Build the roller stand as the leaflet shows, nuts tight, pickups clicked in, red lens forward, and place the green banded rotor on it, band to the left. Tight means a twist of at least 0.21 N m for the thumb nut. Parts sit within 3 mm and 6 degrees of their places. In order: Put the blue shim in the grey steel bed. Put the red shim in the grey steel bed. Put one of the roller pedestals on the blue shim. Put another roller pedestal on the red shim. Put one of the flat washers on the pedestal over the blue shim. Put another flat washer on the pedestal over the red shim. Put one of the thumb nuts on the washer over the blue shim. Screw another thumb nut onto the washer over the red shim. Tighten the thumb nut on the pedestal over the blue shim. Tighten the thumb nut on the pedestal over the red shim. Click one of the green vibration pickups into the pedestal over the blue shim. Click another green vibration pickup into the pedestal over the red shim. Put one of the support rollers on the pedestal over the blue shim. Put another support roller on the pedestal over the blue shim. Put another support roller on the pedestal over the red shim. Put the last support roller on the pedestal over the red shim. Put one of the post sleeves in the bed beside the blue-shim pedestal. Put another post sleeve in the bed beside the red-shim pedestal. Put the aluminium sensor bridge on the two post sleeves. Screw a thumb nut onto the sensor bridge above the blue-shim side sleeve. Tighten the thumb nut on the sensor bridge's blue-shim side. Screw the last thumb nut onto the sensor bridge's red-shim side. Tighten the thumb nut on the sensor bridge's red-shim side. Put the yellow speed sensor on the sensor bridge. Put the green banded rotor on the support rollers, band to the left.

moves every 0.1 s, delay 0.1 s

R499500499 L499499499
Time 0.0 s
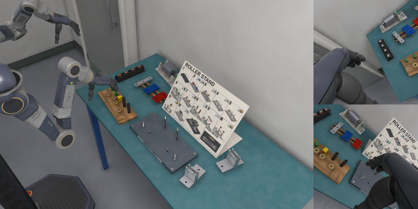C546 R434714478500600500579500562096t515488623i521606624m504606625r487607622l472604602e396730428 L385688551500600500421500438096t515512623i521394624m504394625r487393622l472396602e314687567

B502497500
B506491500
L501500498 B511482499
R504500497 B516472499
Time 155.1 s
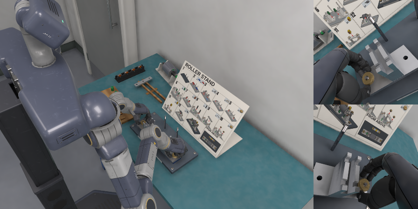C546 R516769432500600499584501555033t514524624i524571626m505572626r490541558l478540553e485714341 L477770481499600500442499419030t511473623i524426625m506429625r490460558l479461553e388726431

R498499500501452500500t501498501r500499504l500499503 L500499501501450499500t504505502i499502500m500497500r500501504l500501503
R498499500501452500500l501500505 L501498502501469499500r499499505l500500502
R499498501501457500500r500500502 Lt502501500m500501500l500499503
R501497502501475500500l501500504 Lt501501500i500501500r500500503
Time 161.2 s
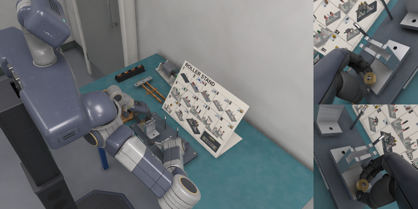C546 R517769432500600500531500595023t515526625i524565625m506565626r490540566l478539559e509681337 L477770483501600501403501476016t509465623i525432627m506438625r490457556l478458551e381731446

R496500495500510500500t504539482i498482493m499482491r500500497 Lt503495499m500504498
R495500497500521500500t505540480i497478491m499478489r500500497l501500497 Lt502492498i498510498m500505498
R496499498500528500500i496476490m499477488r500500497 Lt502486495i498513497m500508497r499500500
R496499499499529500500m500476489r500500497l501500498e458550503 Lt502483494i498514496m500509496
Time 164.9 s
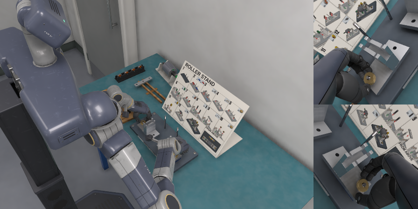C546 R517769431500600500549500587033t515523625i523571625m506570625r490540566l478539559e498695333 L477770483501600501403501476015t508465622i526432627m506437625r490457556l478458551e381731446

Lt503494498m500506498
Lt503495499i498509498
Rt500506500i500495500m500496501 Lt504497499i498508498m501505498
R499500500500499499500 Lt503495499
Rt500506500i500495500m500495500 Lt503495499
Rt500501500i500499500m500499500 Lt503491498i498510498m500507497l501500500
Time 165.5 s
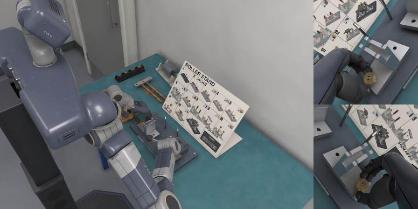C546 R517769432500600500548500588023t515528625i524566626m506566626r490540566l478539559e498695333 L477770483501600501403501476016t509466623i525432627m507437625r490457556l478458551e381731446

Rt501517495i499492498m500492497r500500499l501500499 Lt503490497i498511497m500508497
R497500497t503526490i498488496m500488495r500500497l501500497
R496500496500502500500t502520493i499490497m500492496 Lt502492497m500507497
R496499496500509500500t502522492i499488496m500490495r500500497l501500497 Lt502493498i498510498
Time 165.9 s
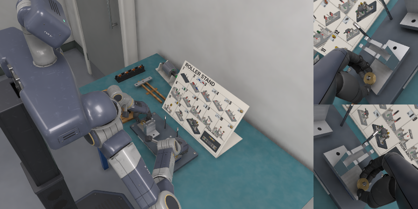C546 R516769431501600500549500587019t515532624i524566625m506565625r490540563l479539557e497695332 L477770483501600501403501476015t508465622i525432627m507437625r490457556l478458551e381731446

R496499498500517500500t502524491i498485495m500487494r500500497 Lt503492498
R497499498499521500500t504528488i497482494m499483493l500501498 Lt503488497i498511498m500508497
R497499498499522500500t506532485i496480492m499481491r500500497l500500498 L497500495t503487496i498511497
R497499498499522500500t509535483i496479492m499479490l500500498 Lt503489497
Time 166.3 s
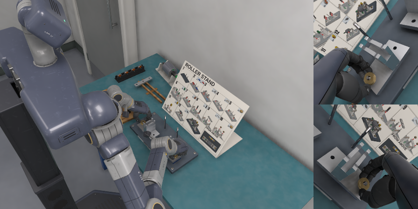C546 R516769431500600500571500571017t510533623i524565625m506566625r490540560l479540554e484708334 L477770483501600501403501476015t508464622i525432627m507437625r490457556l478458551e381731446

R498499498500522500500t511535482i496479492m500478490r500501497l500501498e485521514 Lt503493498i498510497m500507497
R498499497500522500500t513534483i497480492e494515515 Lt503495499i498509498m500506498
R498499497499522500500t515532485i497483493m499479490l500501499e499513516 Lt503496499m500505498
R497499498499522500500t516528487i496485494m497482492r500501499l500501499e499514519 Lt503495499
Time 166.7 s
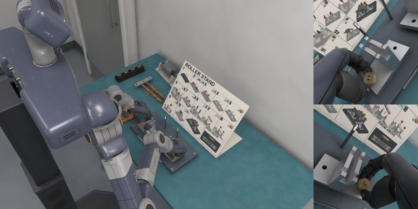C546 R516769432500600500589499546017t507534623i526563625m509567625r490541557l479541552e480716340 L477770483501600501403501476016t508465623i525432627m507437625r490457556l478458551e381731446

R497499498499522500500t517524490i496487495m497484493l500501499 Li499508498
R497499498499522500500t518521492i496488496m498486494r499501499
R496498500500522500500t517520493i496486496m499486495r499501499
R496498501500522500500t517520493i496485495m499487495
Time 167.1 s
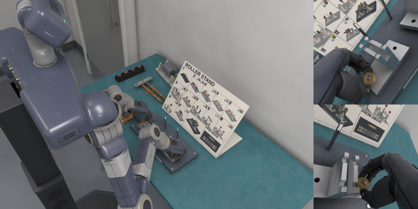C546 R516769431501600500599499516017t509534623i525566625m506565624r490542556l478542551e475723349 L477770483501600501403501476016t508465623i526432627m507437625r490457556l478458551e381731446

R496499501500520500500t518521492i496483495r500501499
R496499501500513500500
hold
Rt519520492i496485495m500489495
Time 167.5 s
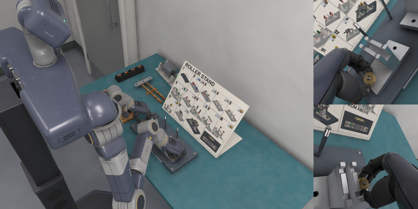C546 R516769431501600499600499498017t508533623i525566626m506564625r490543556l478542551e471727355 L477770483501600501403501476016t508465623i526432627m507437625r490457556l478458551e381731446

hold
R497499500500501501500t513514496i497490497m500492497
R499499500500498501500t503505499i499497499m500497499
R502499499500492500500t492501499i501501500m500500499 Lt503494498m500507497
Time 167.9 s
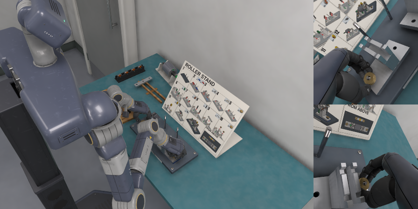C546 R516769432500600499600500500019t515531624i524566625m506566625r490543556l478542551e471727355 L477770483501600501403501476016t508465623i526432627m507437625r490457556l478458551e381731446

R502499499500476500500t493499499i501503500m500501500
R501499499500461500500t495499499i501504500m500503500
R500499498500455500500t497498499i500505500m500504500r500500501 Lt503491497i497511497m499509496
R500499497500454500500t502495500i499503500m500505500r500497503l500500503 Lt503487496i497513497m499510496
